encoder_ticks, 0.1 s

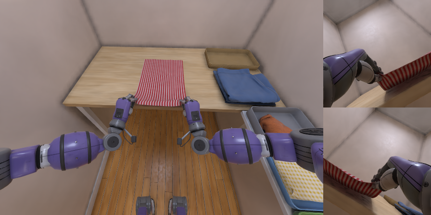R joints 71 43 -105 104 -67 -79 126, 511 -108 867, 88 15 -46, 46 5 89, 0, tips 16 40 125, 25 51 126, 4 48 126, -10 43 56. L joints 58 50 -86 103 -77 -63 129, 522 139 868, 86 -20 -46, -46 8 -89, 0, tips 15 -40 125, 25 -50 125, 9 -52 127, -10 -43 55. Torso joints 441. Base. Head 0 54. Camera 155 0 1315, 58 0 -81, 0 -100 0
2855,2542,849,3231,1281,1154,3477,0,16,40,125,25,51,126,4,48,126,-10,43,56,2707,2614,1068,3216,1172,1333,3519,0,15,-40,125,25,-50,125,9,-52,127,-10,-43,55,441,0,0,2048,2047,2666

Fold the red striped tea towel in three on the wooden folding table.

2887,2579,867,3316,1343,1182,3420,0,17,61,117,21,41,122,5,38,120,-10,42,56,2728,2650,1090,3298,1255,1364,3444,0,16,-61,117,22,-41,122,5,-41,121,-10,-43,56,441,0,0,2048,2047,2665
